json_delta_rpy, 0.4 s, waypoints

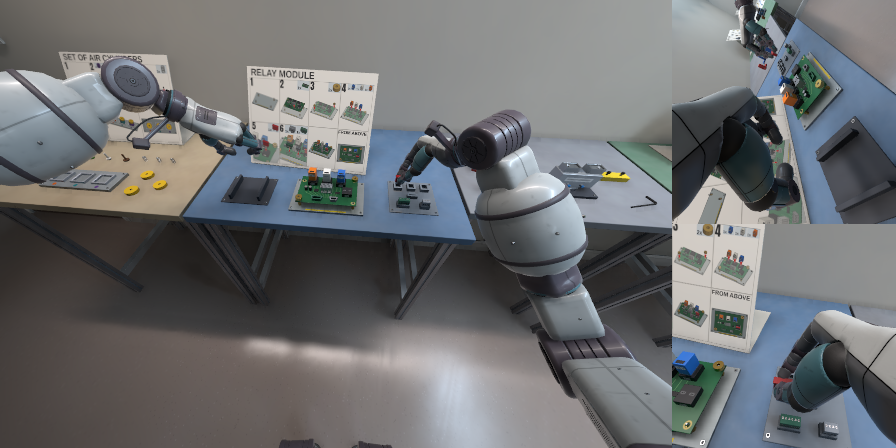R 743 -168 94, 9 43 -90, 98 -19 1, 0, tips 21 46 153, 24 72 155, 8 55 81. L 780 285 135, 49 -6 -87, 2 100 -6, 17, tips 25 -32 133, 25 -85 135, 9 -54 92. Base. Camera 228 3 494, 64 2 -77, 4 -100 0

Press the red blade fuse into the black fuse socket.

{"right": {"position": {"x": -9.0, "y": 99.5, "z": 0.7}, "rotation": {"roll": 0.5, "pitch": 0.1, "yaw": 0.0}, "thumb": {"thumb_x": 1.1, "thumb_y": 10.1, "thumb_z": -3.0}, "index": {"index_x": 1.5, "index_y": -9.8, "index_z": -3.1}, "middle": {"middle_x": -0.1, "middle_y": -0.1, "middle_z": -0.7}}, "left": {"position": {"x": 0.1, "y": 0.2, "z": -0.2}, "thumb": {"thumb_x": 0.2, "thumb_y": 0.1, "thumb_z": -0.1}, "index": {"index_x": 0.0, "index_y": 0.1, "index_z": 0.0}, "middle": {"middle_x": 0.0, "middle_y": 0.0, "middle_z": 0.1}}}
